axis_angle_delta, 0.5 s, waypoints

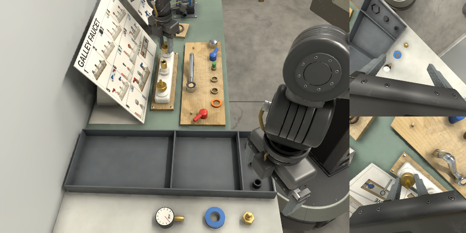R 537 -423 76, 0 0 -100, -42 91 0, 34. L 602 250 239, 0 0 -100, 0 100 0, 110. Camera 838 406 761, -22 -58 -78, -90 42 -7

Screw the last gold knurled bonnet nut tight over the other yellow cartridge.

right position: -0.1 0.0 0.0; rotation: 0.01 0.00 -1.00 2.5; gripper: 2.7
left position: 0.0 0.0 0.0; rotation: 0.01 0.11 0.99 0.1
